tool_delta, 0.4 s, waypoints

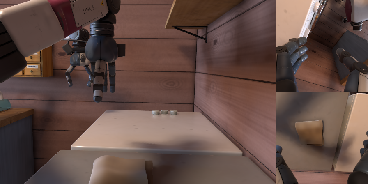R -89 79 549, 0 100 -1, -8 1 100, 126, tips 0 -99 128, 23 97 132, 0 97 132, -23 96 133. L -285 91 1083, 0 100 0, -93 0 -36, 69, tips 0 44 145, 23 -43 147, 0 -43 147, -23 -43 147. Camera 262, 0 12 99, 100 -2 0

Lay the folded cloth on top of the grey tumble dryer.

done
